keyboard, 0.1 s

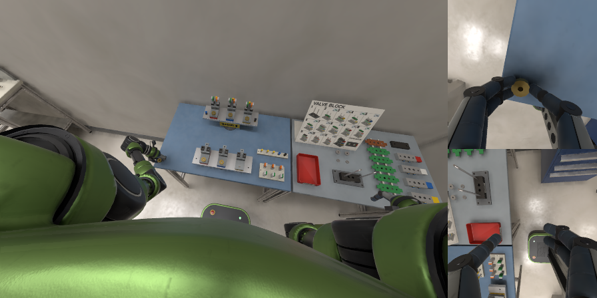R 598 626 37, 17 98 4, -12 6 -99, 69, tips 0 -44 146, 12 42 147, -12 42 147. L -433 939 374, 0 100 0, 100 0 0, 21, tips 0 18 145, 12 -19 146, -12 -20 147. Base. Camera 962, 0 90 44, 100 0 0

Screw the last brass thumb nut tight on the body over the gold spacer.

L> d21 r16 s2 q1 x15
